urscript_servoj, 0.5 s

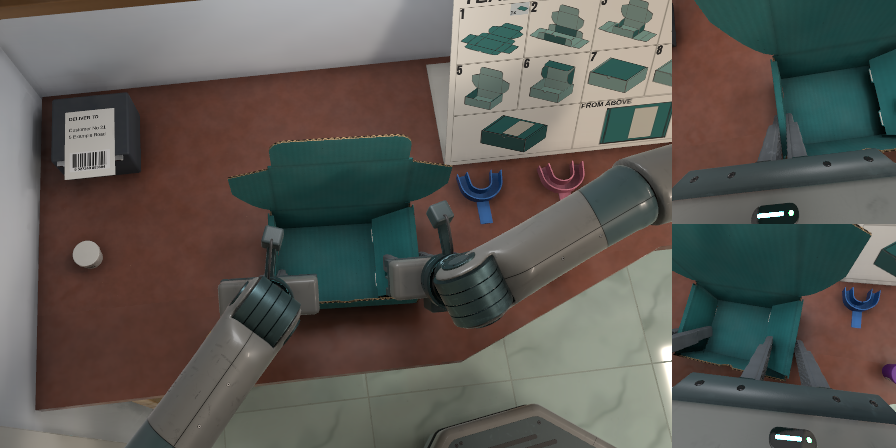R joints 66 -6 -96 97 -140 91 -65, 508 196 61, 42 8 -90, -14 -98 -15, 42. L joints 35 67 -61 116 47 -59 41, 545 389 20, 40 -8 -91, -20 -98 0, 9. Torso joints 833. Base. Camera 254 375 1072, 32 -9 -94, -27 -96 0
servoj([1.1480, -0.1092, -1.6838, 1.6968, -2.4417, 1.5922, -1.1424]) # right
rq_move(172) # right
servoj([0.6159, 1.1761, -1.0676, 2.0278, 0.8130, -1.0339, 0.7087]) # left
rq_move(238) # left
set_torso([0.833])
set_base([0.000, 0.000, 0.0000])

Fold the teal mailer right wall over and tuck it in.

servoj([1.1197, -0.2572, -1.7237, 1.4294, -2.3433, 1.7357, -1.1897]) # right
rq_move(171) # right
servoj([0.6152, 1.1724, -1.0696, 2.0253, 0.8113, -1.0327, 0.7060]) # left
rq_move(255) # left
set_base([0.000, 0.000, -0.0001])
